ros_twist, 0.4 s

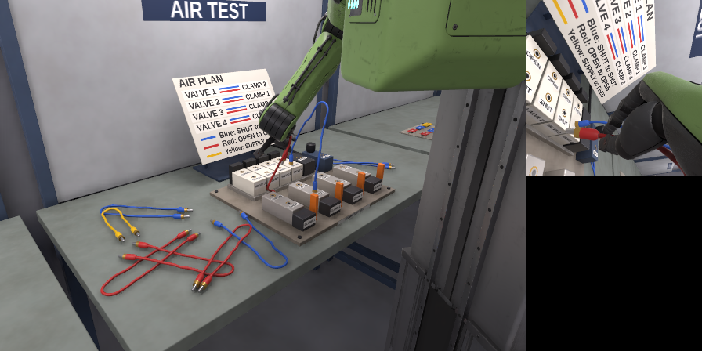R 68 -558 1037, -57 -42 -70, 30 -91 30, 0, tips 19 37 125, 21 56 126, 6 32 90, -10 40 107. Base. Camera 307 394 1361, -16 -91 -39, -98 17 0

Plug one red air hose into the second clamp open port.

twist: {linear: {x: -0.074, y: -0.001, z: -0.051}, angular: {x: 0.11, y: 0.25, z: -0.10}}
gripper: {position: 0.000}
thumb: {thumb_x: 0.000, thumb_y: 0.000, thumb_z: 0.000}
index: {index_x: 0.000, index_y: 0.000, index_z: 0.000}
middle: {middle_x: 0.000, middle_y: 0.000, middle_z: 0.000}
ring: {ring_x: 0.000, ring_y: 0.000, ring_z: 0.000}
cmd_vel: {linear: {x: 0.000, y: 0.000}, angular: {z: 0.000}}
